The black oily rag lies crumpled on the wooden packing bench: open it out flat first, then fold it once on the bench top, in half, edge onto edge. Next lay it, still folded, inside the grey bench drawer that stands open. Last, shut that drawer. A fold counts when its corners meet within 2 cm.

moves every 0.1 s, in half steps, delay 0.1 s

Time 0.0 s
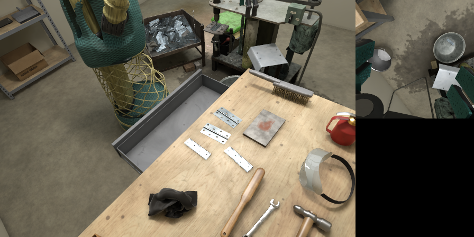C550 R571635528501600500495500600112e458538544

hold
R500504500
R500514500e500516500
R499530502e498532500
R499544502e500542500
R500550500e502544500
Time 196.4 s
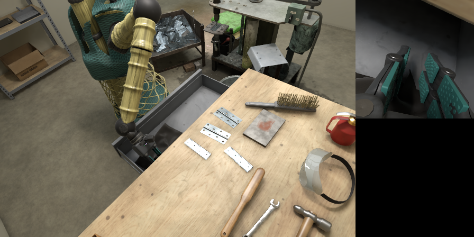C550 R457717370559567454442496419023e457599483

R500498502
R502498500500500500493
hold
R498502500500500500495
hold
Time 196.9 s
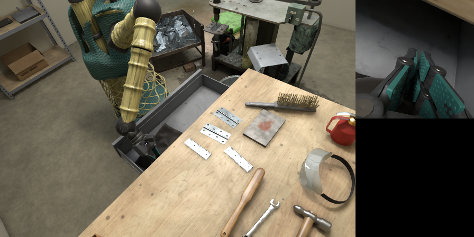C550 R457717370559567454442496419003e457600483

hold
R501502498
hold
hold
hold
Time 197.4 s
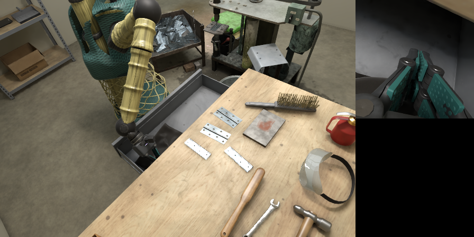C550 R457717370559567454442496419002e457601482

hold
hold
R499496504
R499494504
R499496504
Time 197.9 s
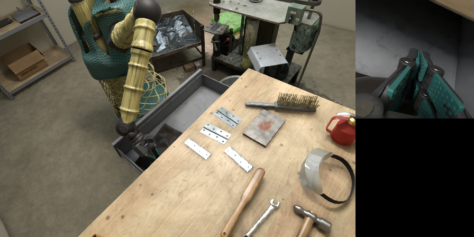C550 R457717370559567454442496419002e457600482

hold
hold
hold
R496494501499504502500
R492490500497508505500
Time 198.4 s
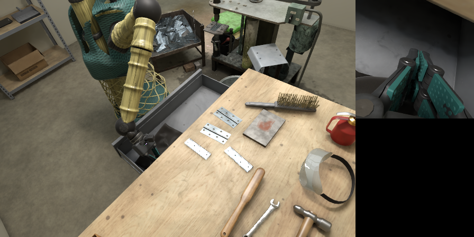C550 R457716370558567454441495420002e458600483

R488484501497512507500
R482480500496518509500
R478478501494524512500
R475480500494526512500
R473488498496530511500
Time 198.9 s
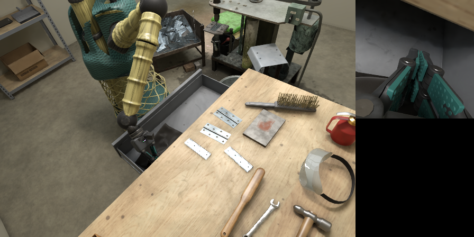C550 R452712369543569442428487431002e466599491

R472496496497532513500e533510525
R476500495499530513500e530512522
R478506495498526511500e528516516
R484510493500520508500e524514513
R489506496499516506500e519512510
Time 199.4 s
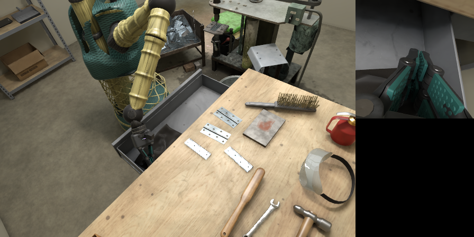C550 R446712368522571434416479450002e472601496

R493506497499510504500e513512503
R496510499
R498508499
hold
hold
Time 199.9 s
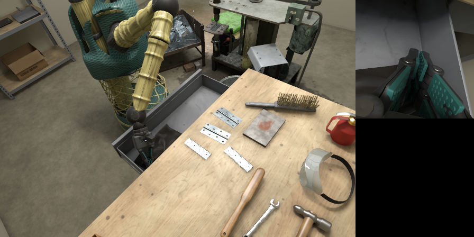C550 R445715367516572432414477455002e475604497

hold
hold
R504494499497498497500
R507494496495494495500
R507494496492492494500
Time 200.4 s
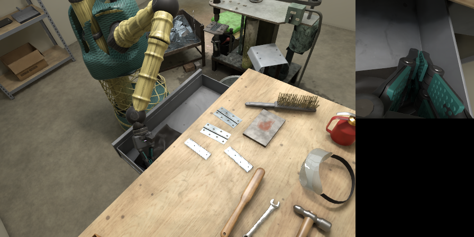C550 R446714367518571432414478454002e475604496

R507494496490492492500
R503502495
R501510496498498499510
R500506498500498500508
R499498502500500500512
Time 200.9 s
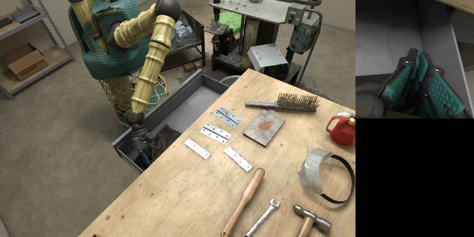C550 R447715366525567430416479451011e477608495

R499492504
R499490504500500500504
R496486507
R494480512e492480510
R494466520
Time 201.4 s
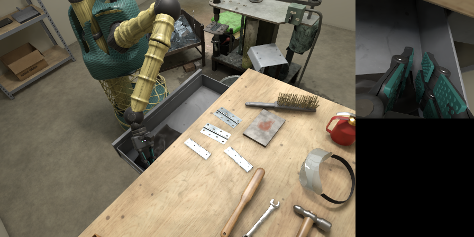C550 R446713367524567430415479451016e476606496

R492452527
R486456530507498503500
R481470531514494507503
R483486524523490511500
R485500516530490516500
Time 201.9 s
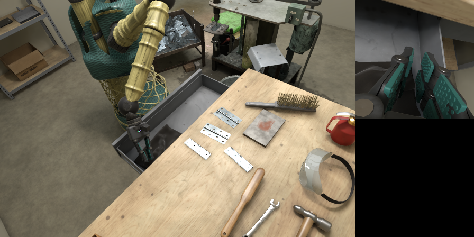C550 R443704374524572435418480447019e472597502

R484506512533488517500
R483506514533488517500
R481508517531488517500
R481508517531488517500
R479508515533490517500
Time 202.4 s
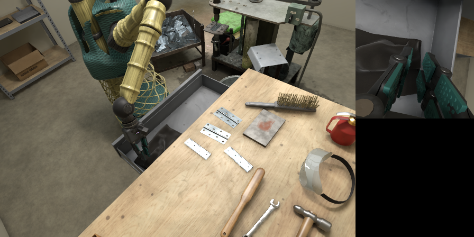C550 R438706378516592464428486432019e470598498

R479510515533490517500
R483510514530488516500
R485508514528488514500
R484506512526492513500
R488504509521494510500
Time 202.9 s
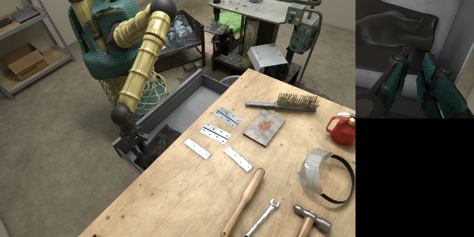C550 R433708382504600491436496423019e473608491

R492502508514494507500
R496500507509496504500
R497500505505498503500
hold
R499496504500500500500
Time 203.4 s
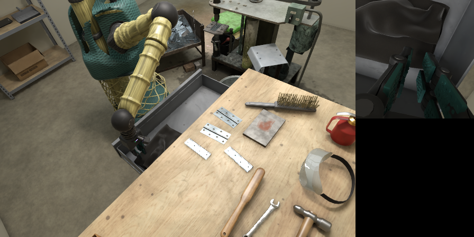C550 R431709382500600499439499421019e474610489

hold
hold
hold
R498504500497498503495
R495512497491496506489
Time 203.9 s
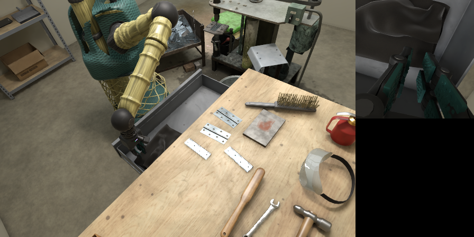C550 R431709383499600498439498420017e474610490

R495520495488494509500
R493522496484494512495
R491522496486496511500
R491520498490496509500
R488520503
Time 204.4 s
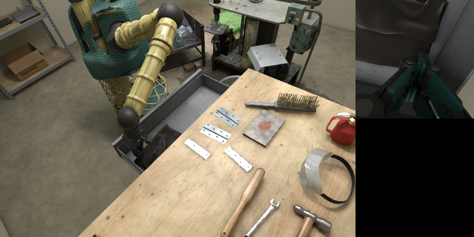C550 R429715382491599487444484419000e480614492

R486518509
R485516514
R487512513
R490508511
R492508510498500500500
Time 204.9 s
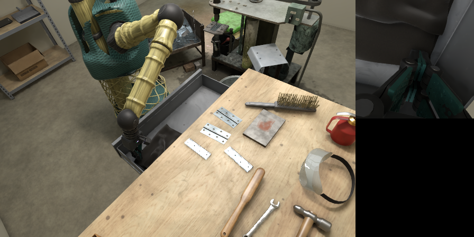C550 R426719384490599486444483419000e479614492

R492510508
R494508508
hold
R498502500
hold
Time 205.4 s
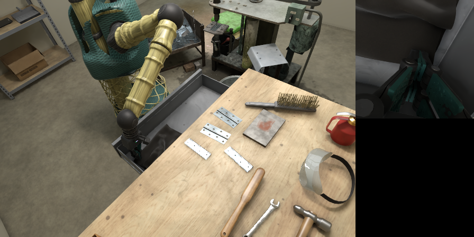C550 R425721385490598485444482419000e479614492

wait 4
R500500500
hold
hold
R500498500
hold
hold
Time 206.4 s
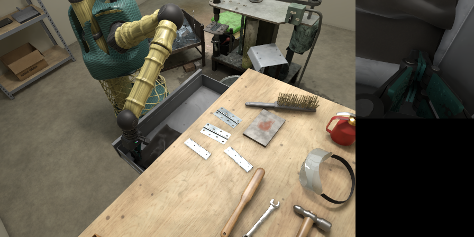C550 R425721385490598485444482419000e479615492

R500484502
R502470501500500498510
R509460504499500496506
R521456510498500492511
R544456514496500484500e486454528
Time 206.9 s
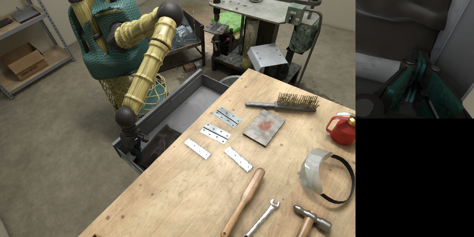C550 R427714385493599485444484419000e479610495

R566462520495502477521e481444531
R580462525493502471500e478442536
R588460527493502469520e474440539
R593466528490502467500e472440539
R595478529488502468500e472442537
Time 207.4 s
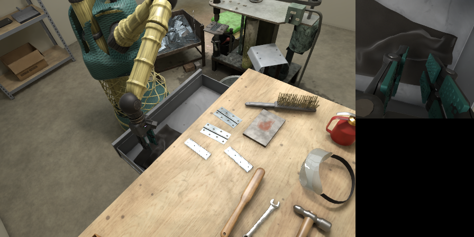C550 R446705391516596479440492421030e474597504

R594498534487500470500
R593510540482500473503
R586516544480500476500
R578518544480500478500
R563520535485498481500
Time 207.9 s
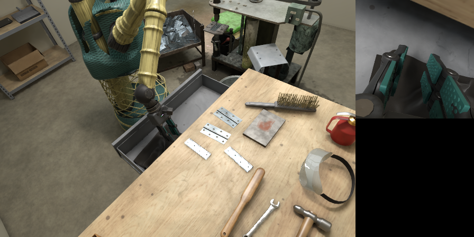C550 R474706402541584463438496422033e467583516

R551516527489498486500
R538512520491500490500
R524508515492500492500
R512504509
hold
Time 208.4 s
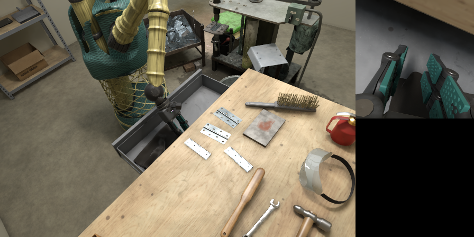C550 R483709407548576457438495422033e469583518

hold
hold
R500508498
R501520494
R500530492502500500500e502516475
R500532492e502518473
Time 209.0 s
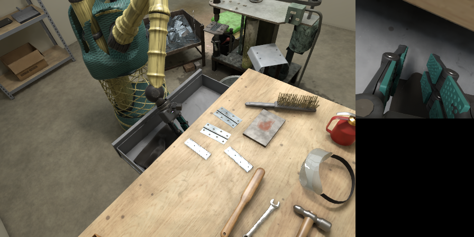C550 R483712406548576457438495422033e469585515

R500528492e505518478
R499520496500500500491e505514485
R498510499
R498502500500500500484
R500498502
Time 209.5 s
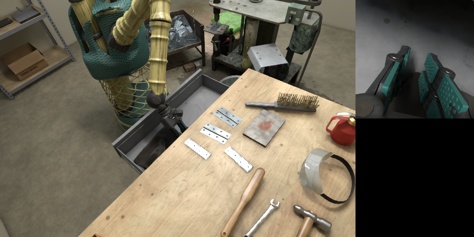C550 R483718404548577458438496421020e470588511

R502498500500500500494
R500498500
R497500503500500500495
R499498502
hold
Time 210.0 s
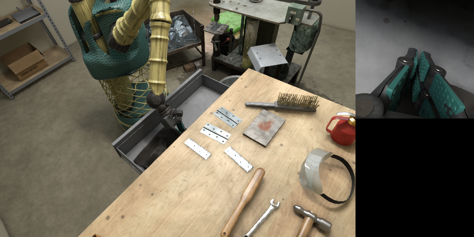C550 R483718405548577458438496421002e470588511

hold
hold
R501488506
R501480512
R498480519
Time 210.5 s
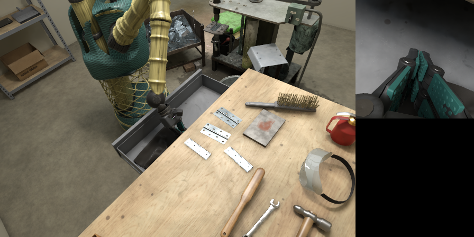C550 R483717405549577458438496421002e470588512

R499490523
R503500522
R502506518
R500506510
hold
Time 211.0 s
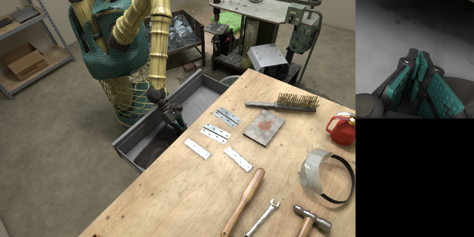C550 R483716410548577458438496421002e471586517

hold
hold
R501496504500500500505
R504496507500500500508
R504496507
R499494504500500500506
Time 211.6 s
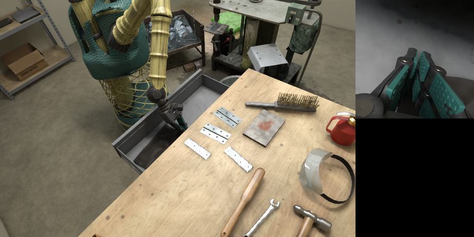C550 R484716411548577458438496421010e471585518

R499494502
R499492502
R495488505e491490506
R490482509498500500503e488484509
R484470510e483478516
